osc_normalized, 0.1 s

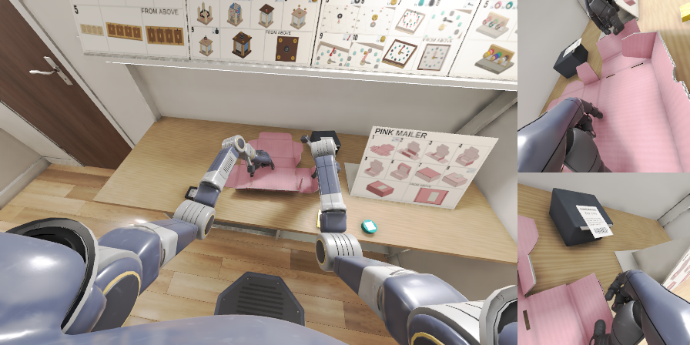R 593 -198 833, -8 11 -99, 63 -76 -13, 19, tips 17 22 107, 17 69 107, 6 44 74, -10 40 66, -21 39 60. L 609 58 794, 2 -1 -100, -51 86 -2, 67, tips 15 11 122, 16 -99 125, 6 -44 74, -10 -40 66, -21 -40 59. Base. Camera 105 9 1472, 59 8 -81, 14 -99 0

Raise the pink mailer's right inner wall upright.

[-0.002, 0.065, 0.005, -0.006, -0.002, -0.053, 0.63, 0.000, 0.000, 0.000, 0.000, 0.000, 0.000, 0.000, 0.000, 0.000, 0.000, 0.000, 0.000, 0.000, 0.000, 0.000, 0.000, 0.000, 0.000, 0.000, 0.000, 0.000, -0.08, 0.000, 0.000, 0.000, 0.000, 0.000, 0.000, 0.000, 0.000, 0.000, 0.000, 0.000, 0.000, 0.000, 0.000, 0.000, 0.000, 0.000, 0.000]
